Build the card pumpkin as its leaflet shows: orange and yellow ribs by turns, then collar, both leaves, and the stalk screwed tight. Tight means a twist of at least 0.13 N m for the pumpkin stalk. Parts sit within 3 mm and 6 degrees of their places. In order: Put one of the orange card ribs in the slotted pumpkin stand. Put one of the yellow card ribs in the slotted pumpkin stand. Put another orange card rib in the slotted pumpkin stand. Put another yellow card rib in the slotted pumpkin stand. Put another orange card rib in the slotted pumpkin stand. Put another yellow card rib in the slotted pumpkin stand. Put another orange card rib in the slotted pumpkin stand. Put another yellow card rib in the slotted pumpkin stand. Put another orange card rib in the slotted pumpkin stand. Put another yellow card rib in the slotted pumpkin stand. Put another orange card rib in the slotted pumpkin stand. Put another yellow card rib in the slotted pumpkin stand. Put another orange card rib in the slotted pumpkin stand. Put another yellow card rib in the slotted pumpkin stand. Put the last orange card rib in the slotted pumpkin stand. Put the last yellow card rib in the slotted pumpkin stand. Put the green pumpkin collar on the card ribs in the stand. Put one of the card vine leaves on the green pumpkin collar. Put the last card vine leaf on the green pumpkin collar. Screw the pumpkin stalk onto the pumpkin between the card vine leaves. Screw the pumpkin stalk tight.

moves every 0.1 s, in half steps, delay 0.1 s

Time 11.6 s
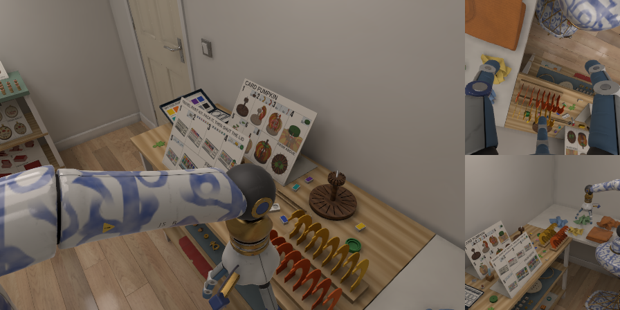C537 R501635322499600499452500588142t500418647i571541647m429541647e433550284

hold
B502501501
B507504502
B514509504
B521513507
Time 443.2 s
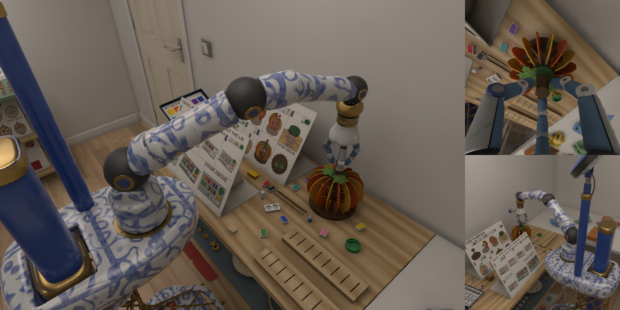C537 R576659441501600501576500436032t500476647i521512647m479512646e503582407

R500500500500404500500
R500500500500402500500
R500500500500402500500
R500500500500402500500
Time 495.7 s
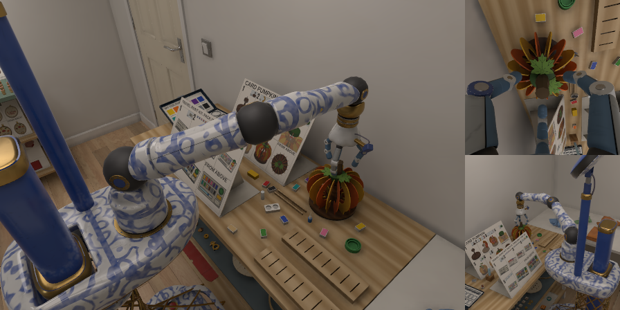C537 R576660441500600499400500506076t500454646i540523647m460523646e508592396

Rt500505500i496498500m504498500
Rt500505500i496498500m504498500
Rt500505500i496498500m504498500
Rt500505500i496498500m504498500
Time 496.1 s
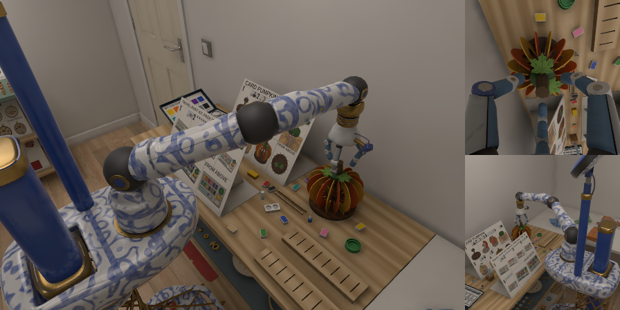C537 R576660441500600499400500506065t500460647i536520647m465520647e508592396

Rt500505500i496498500m504497500
Rt500505500i496497500m504497500
Rt500505500i496497500m504497500
Rt500505500i496497500m504498500
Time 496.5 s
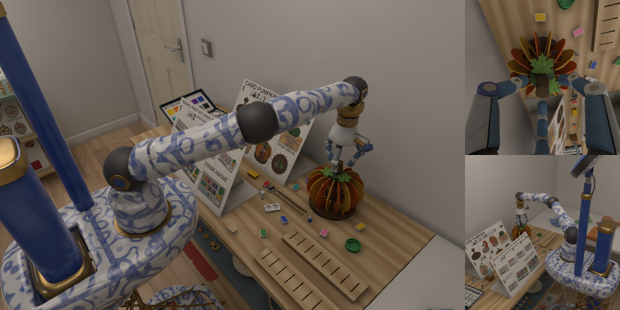C537 R576660441500600499400500506054t500466647i531518647m469517647e508592396

Rt500505500i495498500m504498500
Rt500505500i495498500m504498500
Rt500505500i495498500m504498500
Rt500505500i496497500m504498500
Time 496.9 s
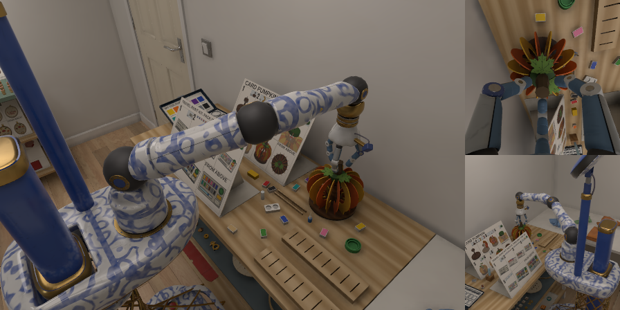C537 R576660441500600499400500506043t500472646i526515647m474515646e508592396

Rt500505500i496497500m504498500
Rt500505500i496497500m504498500
Rt500505500i495498500m504498500
Rt500505500i495498500m504498500
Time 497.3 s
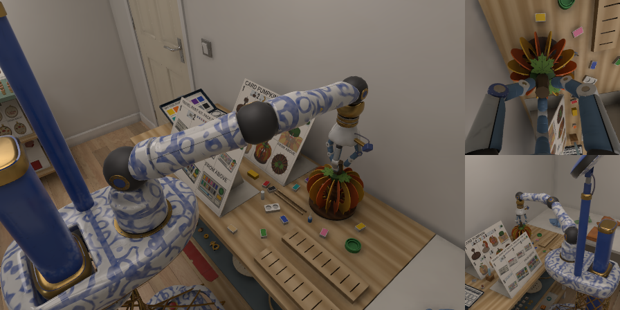C537 R576660441500600499400500506032t500479646i521512647m478513647e508592396

Rt500505500i495498500m504498500
Rt500505500i495497500m504497500
Rt500499500i496497500m504497500
Ri495497500m504497500
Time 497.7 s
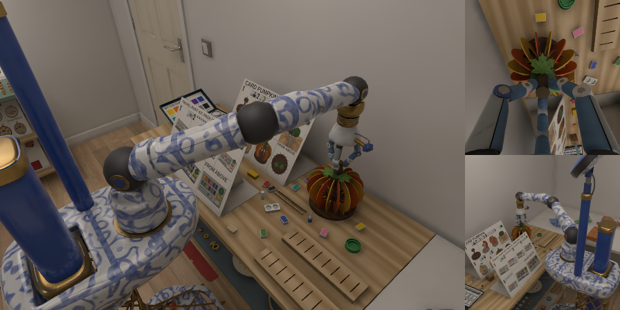C537 R576659441500600499400500506022t500483647i516510647m482510647e508592396

Ri500500499m504498500
Ri500500499m505498500
Rt500509496i489494494m509495495
Rt500515493i480489489m517491489
Ri481489490m516491490
Rt500515493i480488488m518490489
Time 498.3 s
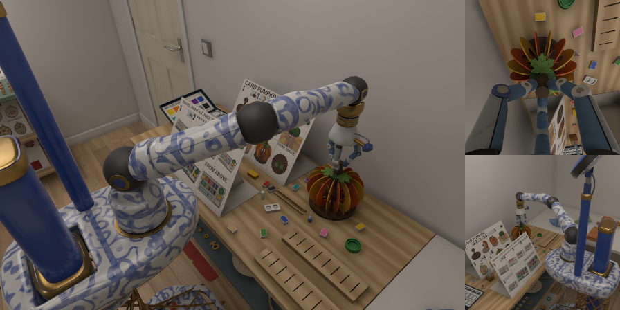C537 R576660441499600499400500506018t500483646i515509646m486508646e508592396

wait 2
R498500499500506500500
R498500499500512500500
R500500500500518500500
R500502500500524500500t500516492i478487486m520489487
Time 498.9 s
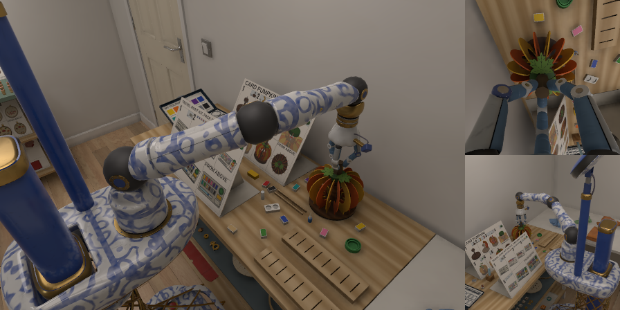C537 R576660441500600499401500511017t500483646i514508646m486507646e508592396

R500502500500528500500t500514493i480489488m518491489
R500502500500532500500
R500502500500532500500t500516492i478487486m520490487
R500502500500532500500t500518491i475486484m522488485
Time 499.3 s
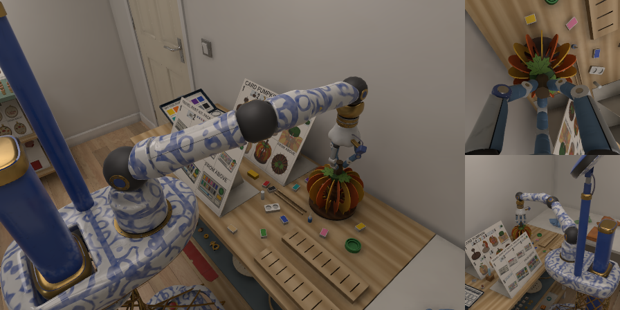C537 R576660441499600499405500531017t500483646i514508646m486508646e508591397

R500502500500528500500t500520489i473485481m525487483
R500502500500524500500
R500502500500518500500
R500500500500510500500
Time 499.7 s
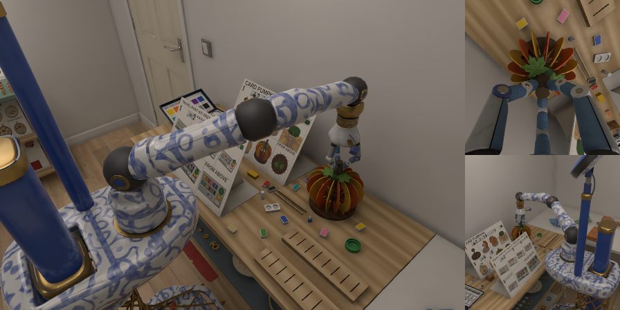C537 R576660441499600499414500551016t500483646i514508646m487507646e508590398

R500500500500504500500
R500500500500502500500t500517491i476486484m522489486
Rt500514493i480489488m517491490
hold
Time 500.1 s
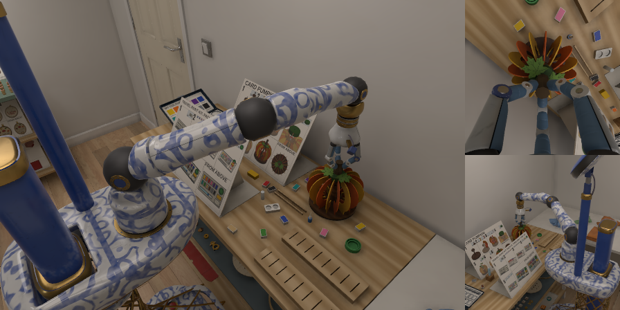C537 R576660441499600499417500555016t500483646i514508646m487508646e507590398

hold
R500502500500506500500
R500502500500512500500
R500502500500518500500t500515493i478488487m519491489
R500502500500524500500t500517492i476486485m521489487
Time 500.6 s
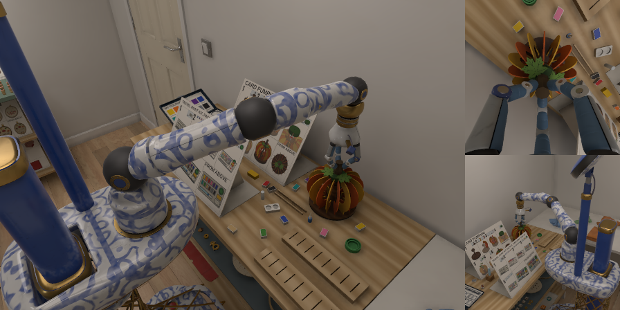C537 R576660441499600499419500559017t500483646i514509646m486508646e507590398

R500502500500528500500t500519490i474485482m524488484
R500502500500532500500t500520489i473485481
R500502500500534500500e500504497
R500502500500532500500
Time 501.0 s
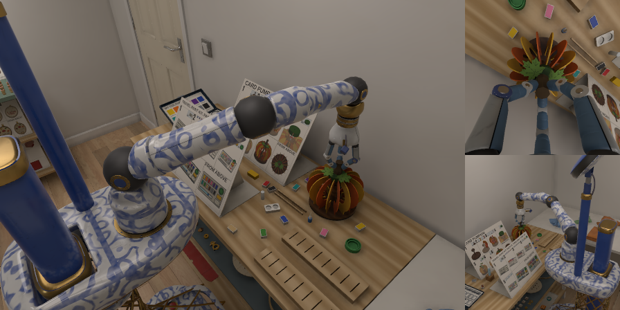C537 R576660441499600499433500574016t500484646i514509646m486508646e507589399

R500502500500528500500
R500502500500524500500
R499502502500516500500
R499502502500510500500
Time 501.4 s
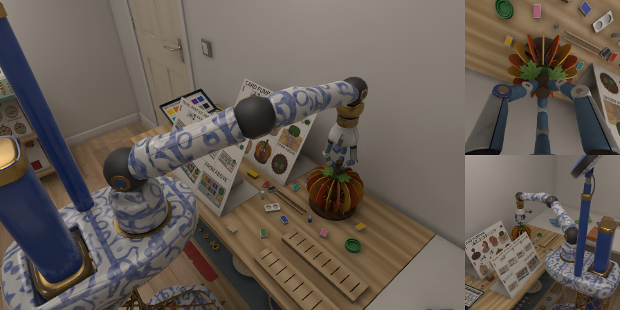C537 R576660441499600499451500587016t500484646i514509646m486508646e507590399

R499502502500506500500
hold
hold
hold
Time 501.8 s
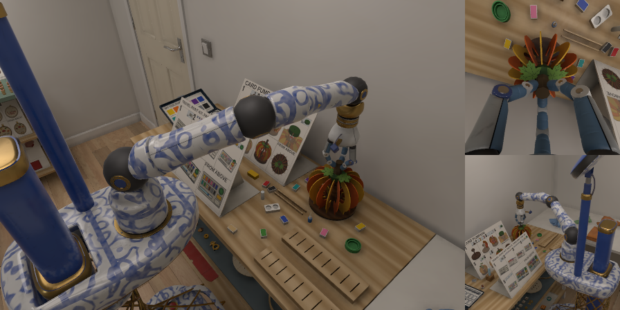C537 R576660441499600499455500590016t500484646i514509646m486508646e507589399

hold
R500504500500506500500
R500504500500512500500
R500504500500518500500
R500504503500522500500
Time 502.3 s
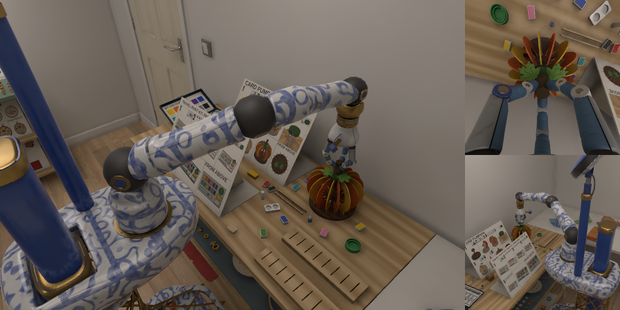C537 R576660441499600499461500592016t500484646i514509646m486508646e507589399

R500504503500528500500
R499504502500532500500
R500506500500534500500
R500506500500532500500
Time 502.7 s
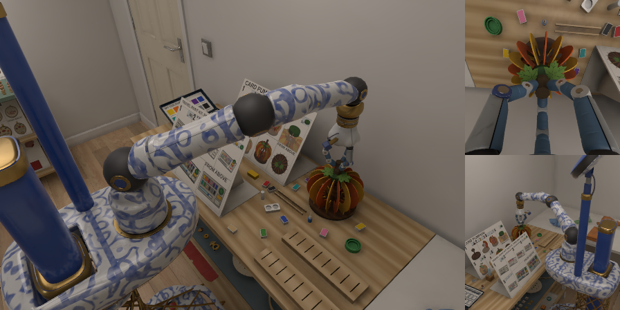C537 R576660441499600500482500598016t500484646i514509646m486508646e507588399

R499504502500528500500
R499504502500524500500
R497504500502516501500
R497504500502510501500
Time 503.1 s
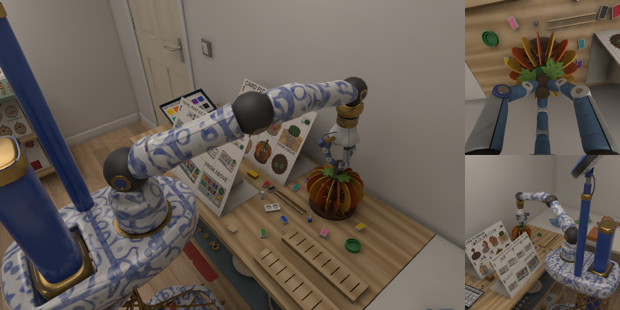C537 R576660441499600500502500600016t500484646i514509646m486508646e506588400

R499504502500506500500t499519490i473484481m525489485
hold
hold
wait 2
R497504500500506500500
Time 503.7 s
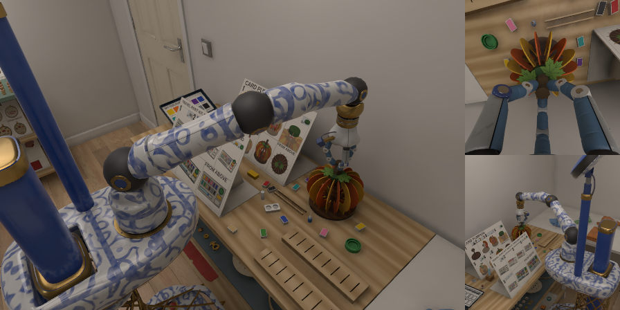C537 R576660441499600500506500600016t500484646i514509646m486508646e506587400

R499504502500512500500
R499504502499518502500
R499504502499522502500
R499504502500528500500
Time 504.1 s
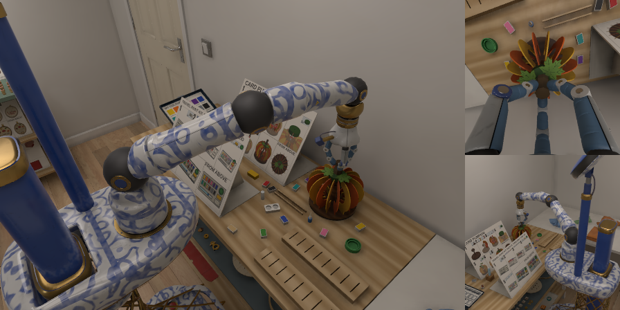C537 R576660441499600500515500599016t500484646i514509646m486508646e506587400

R499504502500532500500
R499504502500532500500
R499504502500532500500e502502497
R499504502500528500500
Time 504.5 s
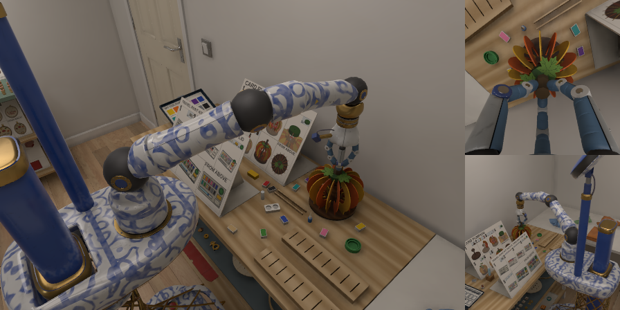C537 R576660441499600500537500593016t500484646i514509646m486508646e506586401

R499504502502524501500
R499504502500518500500
R499504502500512500500
hold
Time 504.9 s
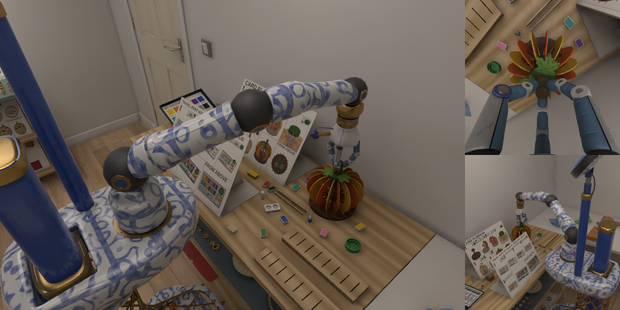C537 R576660441499600501553500585016t500484646i514509646m486508646e506586401

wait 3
Rt499519490i472484480m525489485
Rt499519490
Rt499519490
Rt499519490
Rt499519490
R500504500500506500500t499519490
R500504500500512500500t499519490m525490485
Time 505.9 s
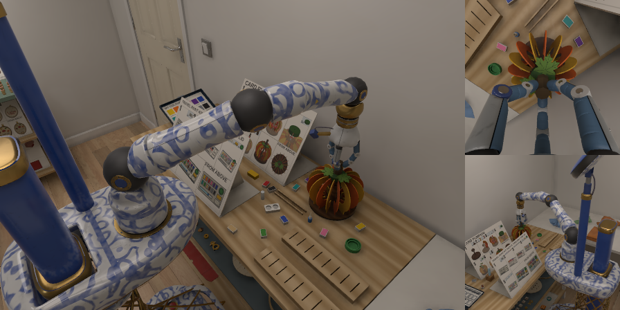C537 R576660441499600501555500583016t500484646i514509646m486508646e506586401

R500504500500518500500t499519490
R502504501500524500500t499519490
R502504501499528502500t499519490
R502504501500532500500t499519490
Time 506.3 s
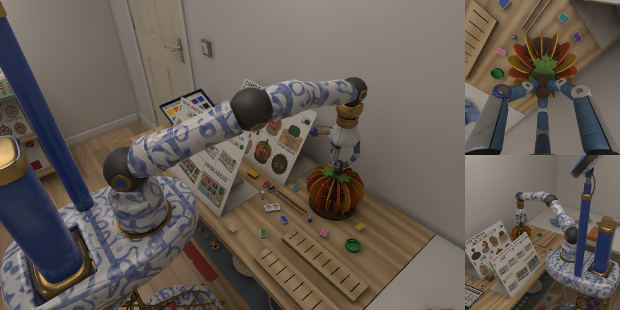C537 R576660441499600501566500575016t500484646i514509646m487508646e506586401

R502504501500532500500t499519490m525489485
R500504500500532500500t499519490
R502504501500528500500t499519490
R500504500500524500500t499519490
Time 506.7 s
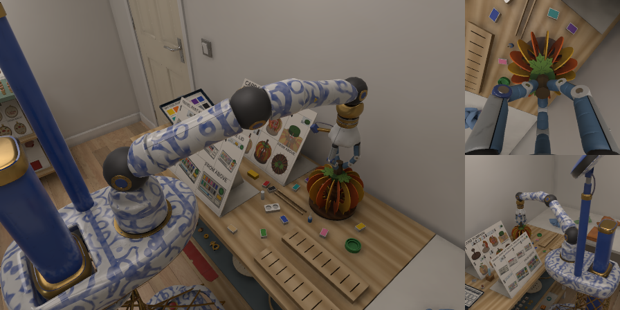C537 R576660441499600501582500557016t500484646i514509646m487508646e505585402

R500504500500518500500t499519490
R500504500500512500500t499519490
Rt499519490
Rt499519490
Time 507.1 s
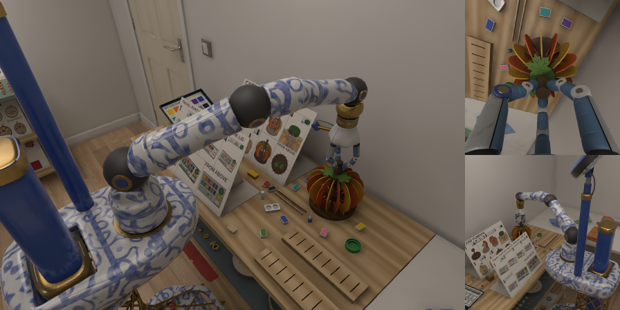C537 R575660441500600501589500545016t500484646i514509646m487508646e505585403

Rt499519490
Rt499519490
Rt499519490
Rt498519490
Rt498519490
Rt498519490
R502504501500502500500t498519490
R502504501500506500500t498519490
R502504501502512501500t498519490i471485480
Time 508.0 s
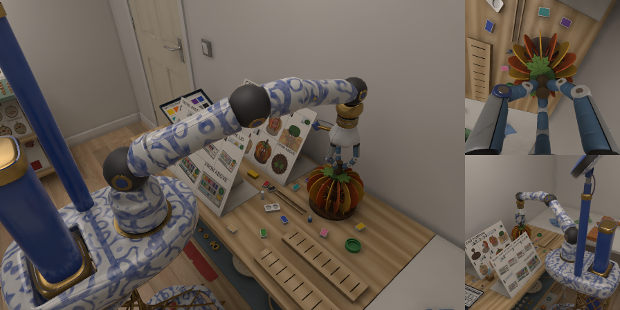C537 R576660441500600501590500544016t500484646i514509646m487508646e505585403

R502504501502518501500t498519490
R502504501500522500500t498519490
R500504500500528500500t498519490
R500504500500532500500t498519490
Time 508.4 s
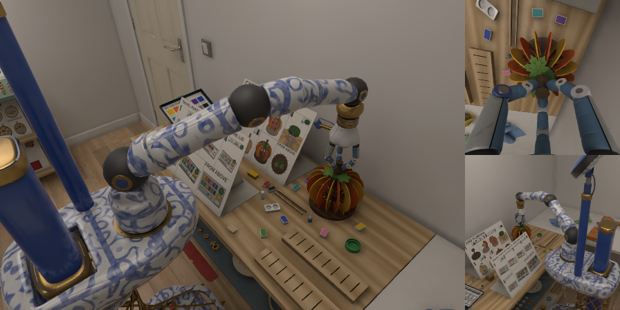C537 R575660441500600502595500530016t500484646i514509646m487508646e505585403

R502504501500534500500t498519490m525488484
R502504501500534500500t498519490i471485479
R502504501500528500500t498519490
R503504502500522500500t498519490
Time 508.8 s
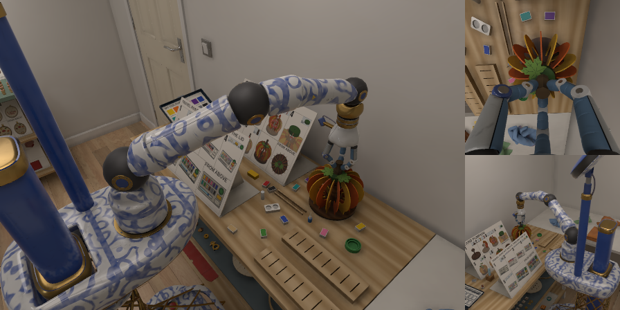C537 R575660441500600502600500506016t500484646i514509646m487508646e504584404

R503504502500518500500t498519490
R502504501500512500500t498519490
R502504501500506500500t498519490
Rt498519490
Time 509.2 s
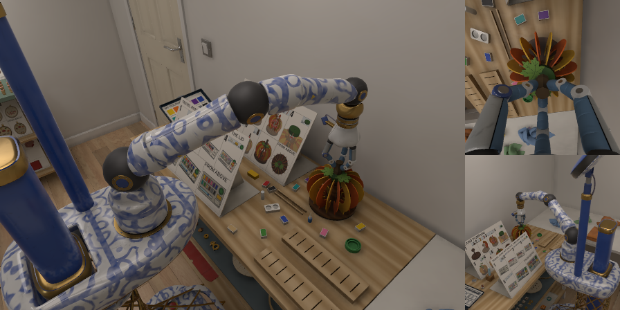C537 R575660441500600502600500495016t500484646i514508646m487508646e504584405

R502504501500502500500t498519490
Rt498519490
Rt498519490
Rt498519490
Rt498519490
Rt498519490
Rt498519490
R502506501500506500500t498519490
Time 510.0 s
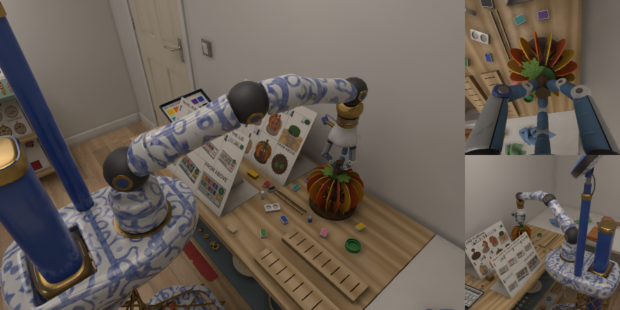C537 R575660441500600502600500494016t500484646i514508646m487508646e504584405

R502506501500512500500t498519490e502506497
R502506501500518500500t498519490i471486479
R502506501500522500500t498519490
R502506501500522500500t498519490
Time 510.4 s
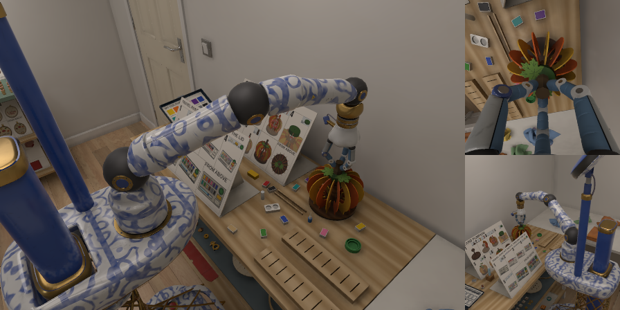C537 R575660441500600502599500486016t500484646i514508646m487508646e504584405

R503506500500522500500t498519490i471486480
R501506498500518500500t498519490
R500506500500512500500t498519490m524487484
Rt498519490
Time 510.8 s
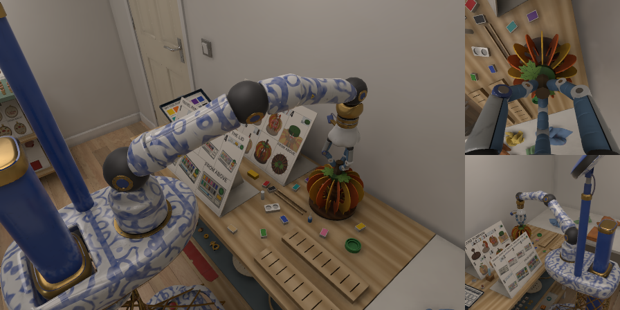C537 R575660441501600501596500471016t500484646i514508646m487509646e504583405

Rt498519490m524486484
Rt498519490
Rt498519490i470487479
Rt498519490
Rt498519490
Rt498519490i470488480m523486485
Rt498519490
Rt498519490
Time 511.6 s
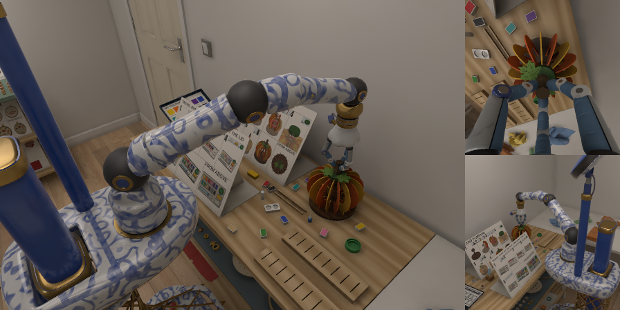C537 R575660441501600502595500469016t500484646i514508646m487509646e504583405

Rt498519490
Rt498519490
Rt498519490m523485485
Rt498519490
Rt499519490
Rt499519490
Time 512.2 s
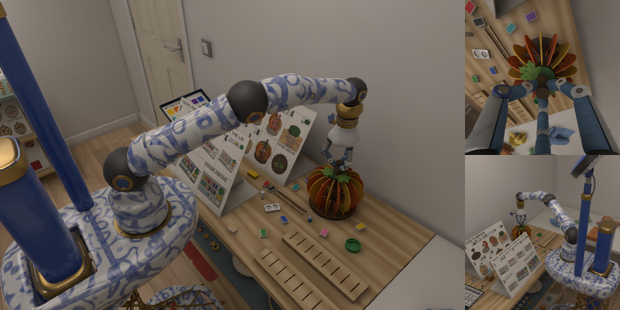C537 R575660441501600502595500469016t500484646i514508646m487509646e504583405

Rt499519490
Rt499519490
Rt499519490i470488480
Rt499519490
Rt499518490
Rt499518490
Rt499518490i470489480
Rt499518490
Rt499518490m522485485
Rt499518490
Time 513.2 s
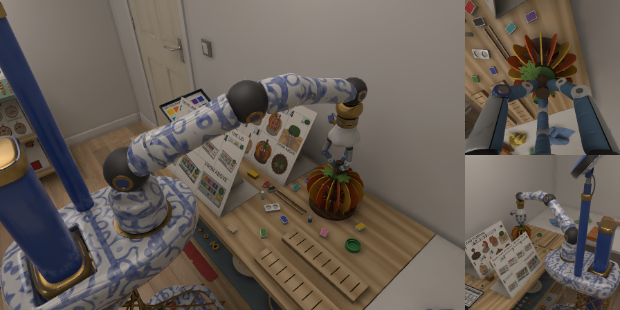C537 R575660441501600502595500469016t500484645i514509646m487509646e504583405

Rt499518490
Rt499518490
Rt499518490
Rt499518491
R501506498500504500500t499518491
R503506500500510500500t498518491
R503506500499516502500t498518491m523485485
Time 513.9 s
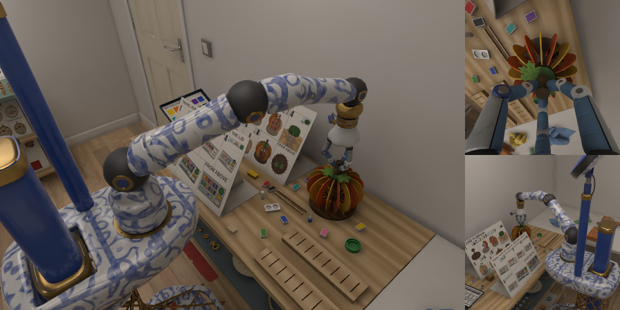C537 R575660441501600502595500468016t500484646i514509646m487508646e504583405

R502506501499522502500t498519490
R500508500500524500500t498519490
R500508500500522500500t498519490m522486486
R501508498500520500500t498518490
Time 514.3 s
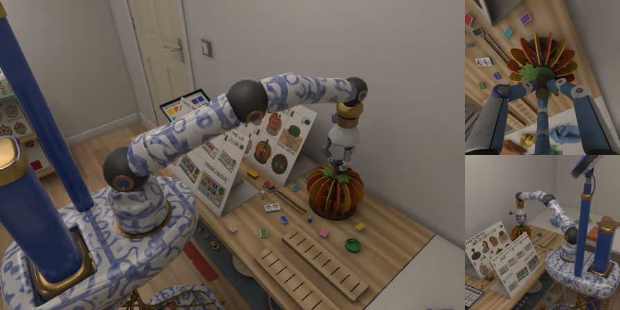C537 R575660441501600501589500454016t500484646i514509646m487508646e504583406

R502508501500514500500t498518490
R500506500500508500500t498519490m521485486
Rt498518490i470490480m520485487
Rt498518490
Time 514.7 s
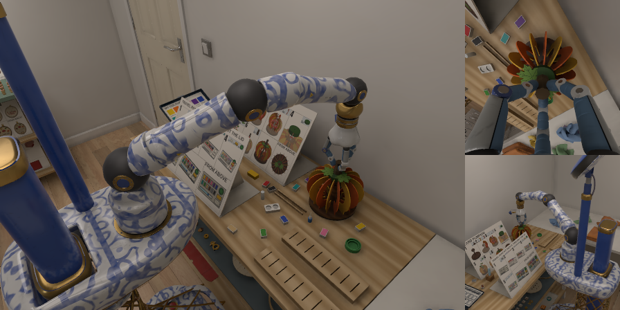C537 R575660441501600501584500446016t500484646i514508646m487509646e503583407

Rt498518490
Rt498518490m521484486
Rt498518490
Rt498518490
Rt498518491m520484487
Rt498518491
Rt498518490
Rt498518490i470491481m521484486
Rt498518490
Rt498518490
Rt498518490m520484486
Rt498518490
Rt498518490
Rt498518490m520483486
Rt498518490
Rt498518490
Rt499510495i483494491m512490493
Rt500501500i498499500m501499500
Rt500499500i501500500m499500500
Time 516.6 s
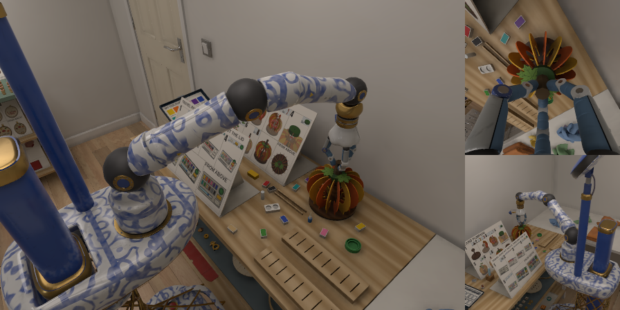C537 R575660441501600501584500445017t500483646i514508646m486509646e503583407

Rt500499500i501501500m499501500
Rt500498499i501501499m499501499
Rt500498500i501501500m498501500
Rt500491500i507505500m491504500
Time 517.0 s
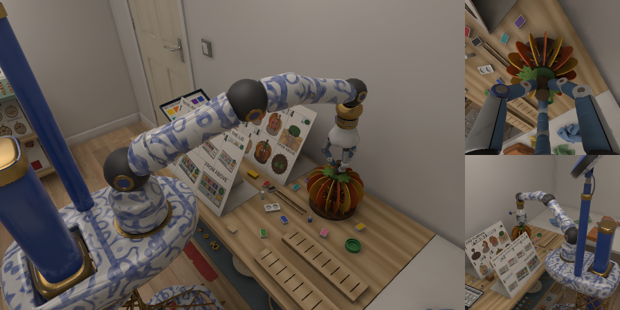C537 R575661441501600501584500445021t500481646i516509646m485510646e504583407

Rt500486500i513508500m487506500
Rt500482500i516509500m484508500
Rt500481500i517509500m483509500
Rt500481501i517509501m483510501
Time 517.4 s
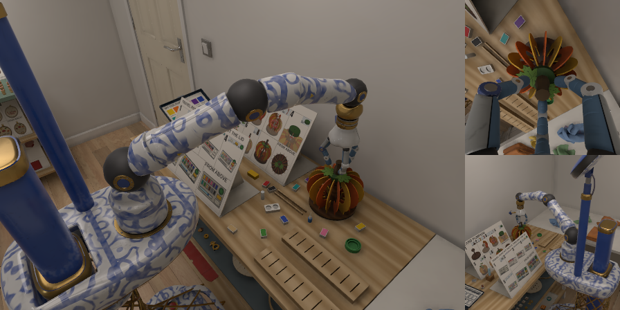C537 R575661441501600501584500445052t500465646i529517646m471517646e504583407

Rt500482500i517509500m483510500
Rt500482500i517510500m483510500
Rt500486500i514508500m486508500
hold
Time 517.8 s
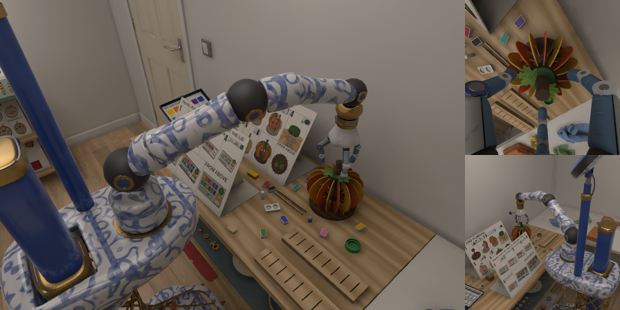C537 R575661441501600501584500445097t500443646i548528647m451528647e504583407

hold
hold
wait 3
R500498500
R500490500
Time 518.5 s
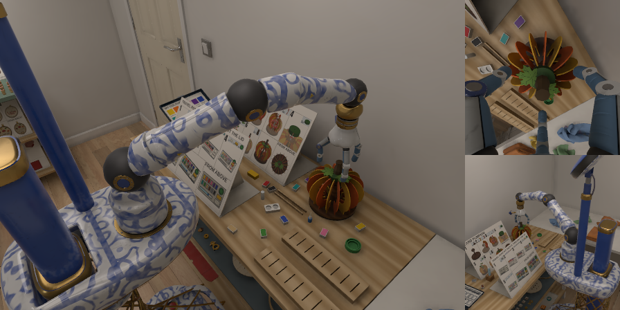C537 R575661441501600501584500445110t500437647i555531647m445532647e504583407

R500478500
R501462498
R501458498
R500464500
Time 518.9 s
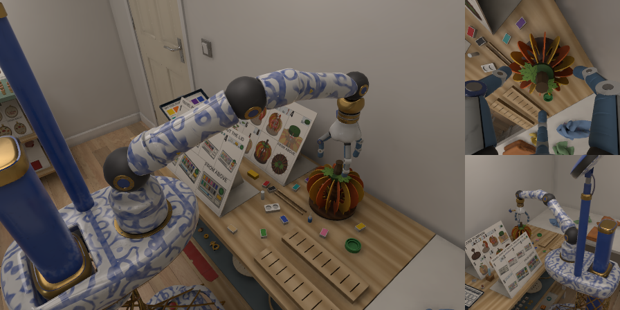C537 R576655441501600501584500445110t500437647i555531647m445532647e503582407

R500478500
R500490500
hold
hold
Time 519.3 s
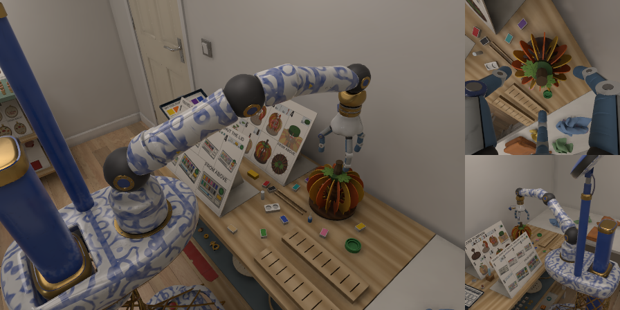C537 R576651441501600501584500445110t500437647i555531647m445532647e502580407

hold
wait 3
R495488496t500496500i503502500m497502500
R490474493t500490500i508505500m492505500
R481460486t500489500i513508499m487507499
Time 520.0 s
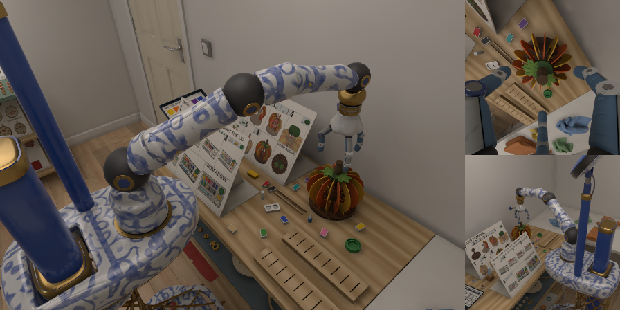C537 R575649441501600501584500445114t500435647i556532647m444533647e502580407

R472454477t500487500i514508499m487508499e477456471
R463458459
R457464444t500494500
R450472436t500497500
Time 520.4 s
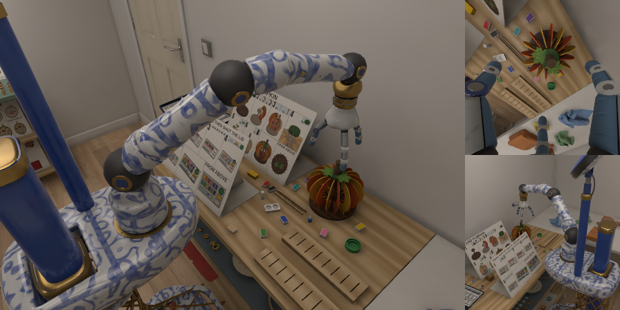C537 R568640434502600501584499445142t500420647i571541646m430541646e496570401

R445478436
R450478436
R456478441
R465484453
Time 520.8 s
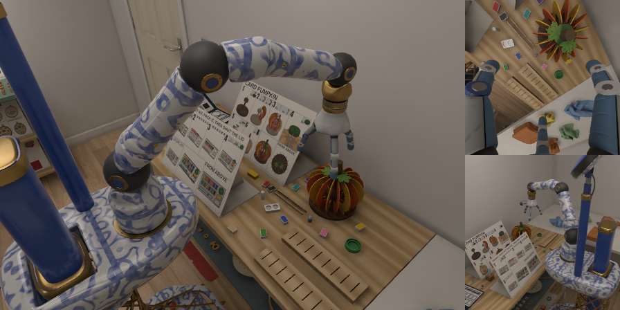C537 R557635420502600501584499445142t500418647i572541646m429541646e484556392

R474488461
R480490473
R486492482e488492486
R493494490
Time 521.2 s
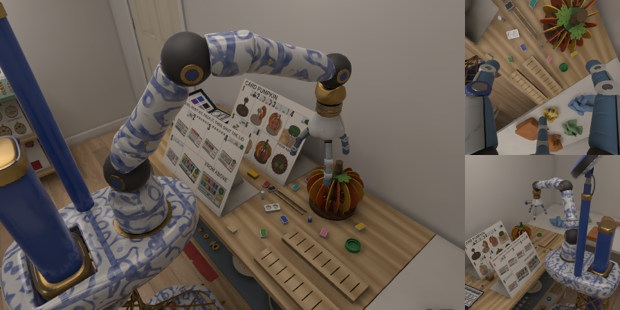C537 R552633412502600501584499445142t500418647i571541646m429541646e477551388

hold
hold
hold
hold
